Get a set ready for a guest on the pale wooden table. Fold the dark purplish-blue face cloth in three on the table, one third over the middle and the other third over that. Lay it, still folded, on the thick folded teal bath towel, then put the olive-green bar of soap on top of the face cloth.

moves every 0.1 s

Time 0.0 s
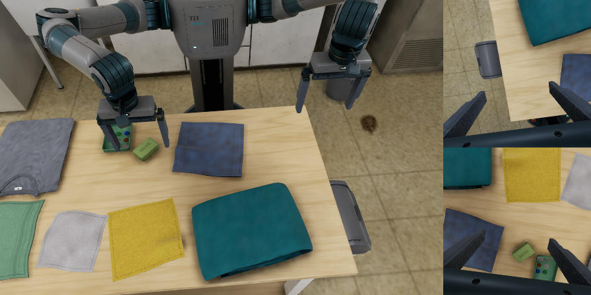C555 R437672377500600500400500494128e382619442 L564656394500600500400500494128e601604470

R500499501 L500499501
R500497501 L500497501
R500492501e503494498 L499492501e498494497
R499484501e502486498 L499484502e498486497
R499475502e502478498 L499475502e498478497
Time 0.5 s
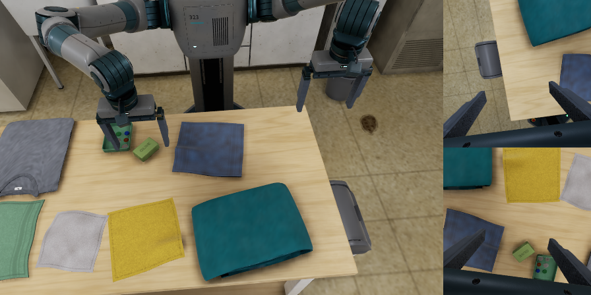C555 R437670377500600500400500494128e383616442 L564654394500600500400500494128e601602470

R499468502e503474498 L500468502e497474497
R500466502e504472498 L500466501e496472496
R500467501e504472498 L499467501e496472496
R500469501e504473498 L499469501e496473496
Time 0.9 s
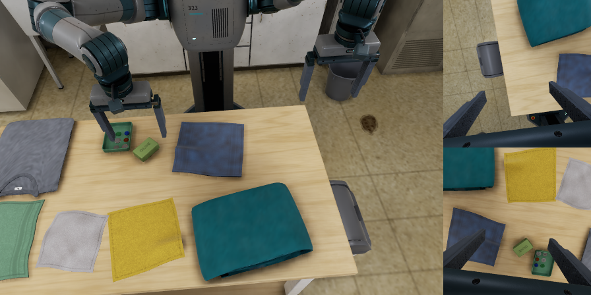C555 R437659377500600500400500494128e383607442 L564643394500600500400500494128e600592470

R500471501e504474498 L499471501e497474497
R500473501e503475498 L500472501e498475497
R499473502e503475498 L500473502e498475497
R499474502e502476498 L500474502e498476497
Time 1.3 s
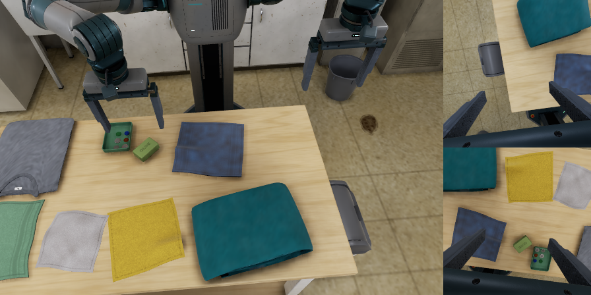C555 R437650377500600500400500494128e383597442 L564633394500600500400500494128e600583470

R499474502e503476498 L500474502e498476497
R500475501e503477498 L499475501e498476496
R500478501e502477497 L499478501e499477496
R500485501e502484497 L499485501e500483496
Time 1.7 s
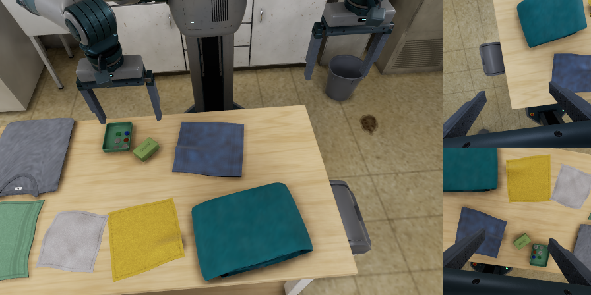C555 R437641377500600500400500494128e383589442 L564625394500600500400500494128e600574470

hold
hold
hold
L500498501
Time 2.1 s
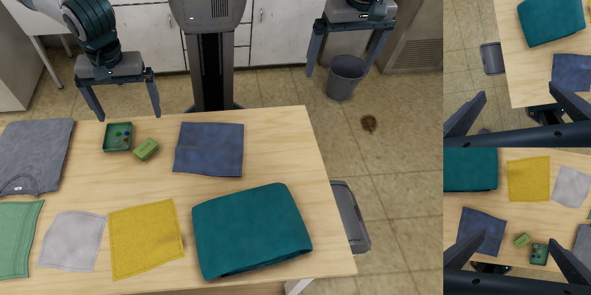C555 R437640377500600500400500494128e382586442 L564624394500600500400500494128e601572470

hold
hold
R477498500 L491511504500501500494
R454498497 L482525506500501501483
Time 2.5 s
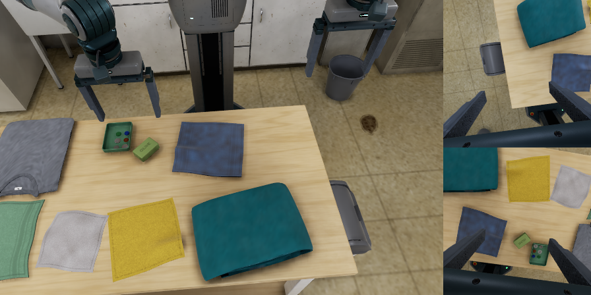C555 R436640377500600500400500494128e382586442 L564624394500600500400500494122e601572470

R435499495 L470543509500502501500
R430500495 L462552511500503501490e503516491
R430500495e470507514 L459560512500503501500e501517488
R431499495 L459562513500503502489e498518485
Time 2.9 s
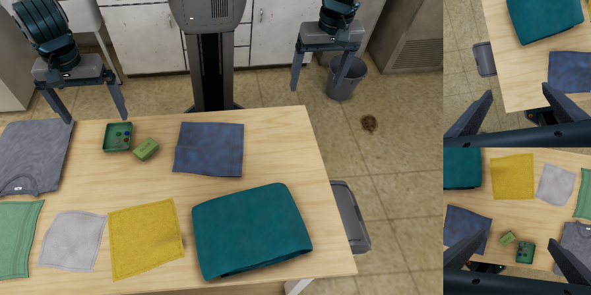C555 R413640376500600500400500494128e369589447 L553641397499600500400499497101e603576468

R433498496 L459562513500503502500e496520482
R433498496 L459562513499504503489e493521480
R433499495 L458562513
R434499495 L458562512500504502490
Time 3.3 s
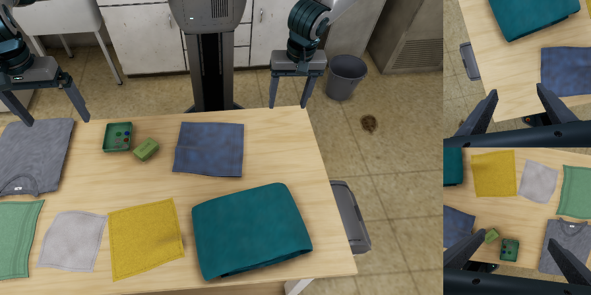C555 R390640374501600500400501494128e361591453 L539663402497600500400497501079e601583462

R442499496 L458562512500503502500
R454499498 L459562512500504503489e480526472
R473499499 L459562513
L460562513499503502489
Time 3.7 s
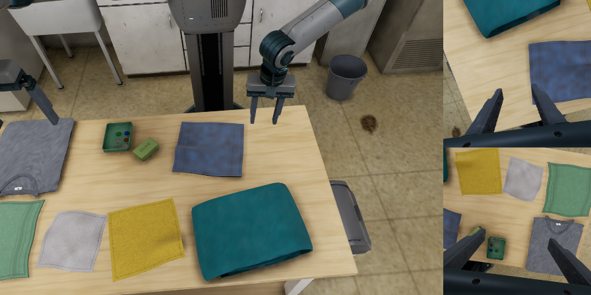C555 R372640373501600500400501494128e356594455 L524684406496600501400496505058e594591453

R498498501 L460563513499503502500
L463562512499504502500e473534473
L471556509e477531478
L481545507500502502500e481526483
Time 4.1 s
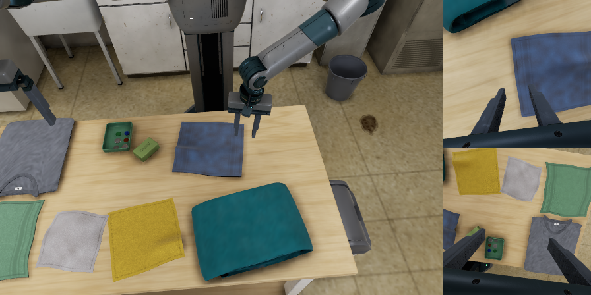C555 R372640373500600500400500494128e357594455 L512706410494600500401494509047e585601444

L491528504e490519490
hold
hold
hold
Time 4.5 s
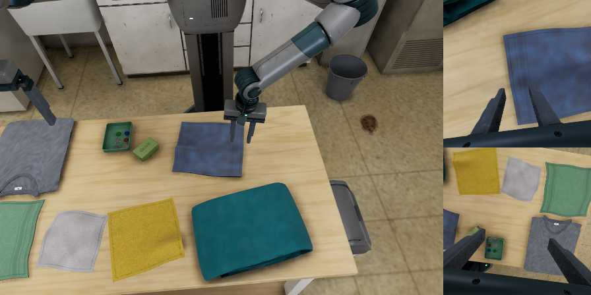C555 R372640373500600500400500494128e356593455 L509713411493600501401493509047e582605442

hold
hold
hold
R502498503
R503497503 L502498502
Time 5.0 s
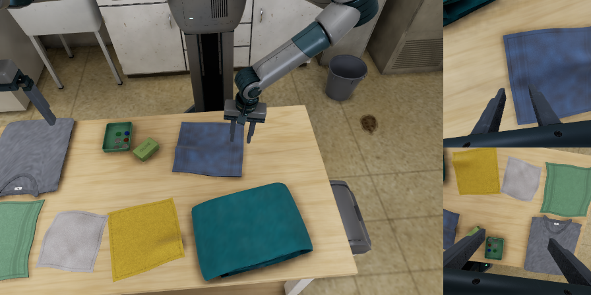C555 R372640373500600500400500494128e356593455 L509713411493600501401493509047e582605442

hold
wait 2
R501499502
hold
L501506501
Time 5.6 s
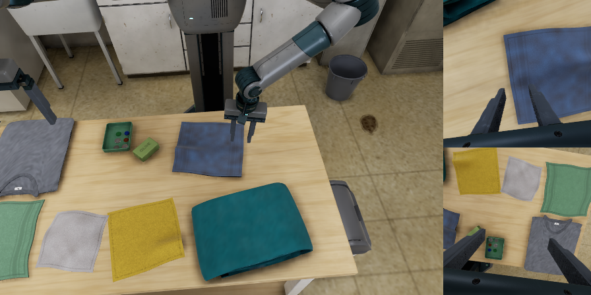C555 R372640374500600500400500494128e356593455 L509713411493600501401493509047e583605442

L501519502
L500530502
L500532501
L500527501
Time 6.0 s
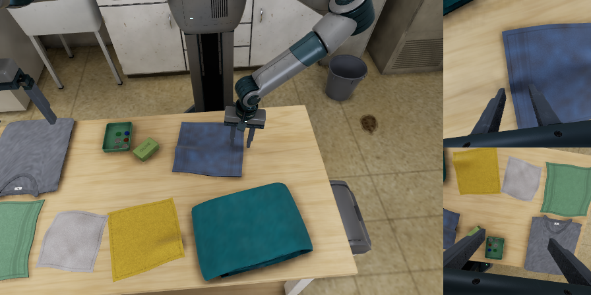C555 R372640374500600500400500494128e356593455 L509722411493600501401493509047e582611440

L501521501499500500500
L501514502
L501507501
L501502501
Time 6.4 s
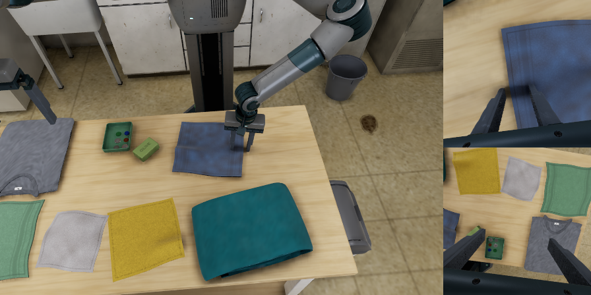C555 R372640374500600500400500494128e356593455 L509727411493600500401493509047e581614439

hold
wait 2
L499499501500500501500
L497499501500500501491
L495498501
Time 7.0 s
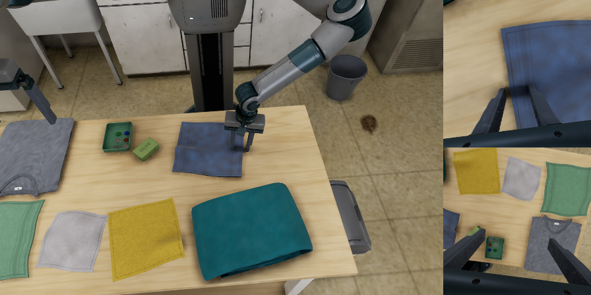C555 R372640374500600500400500494128e356593455 L509727411492600500401492509038e581615440

L495498501500500498483
L496498502499500491500e473491491
L497497502499500484497e454486486
L498496502499500479500
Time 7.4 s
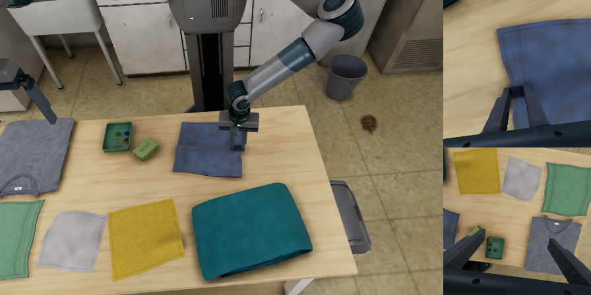C555 R372639374500600500400500494128e356593455 L507726411503600499401503510027e574612437

L498495501499500477497e441494485
L498496501498500476500e440500487
L498496501498500477497
L497497501498500479500e447511491
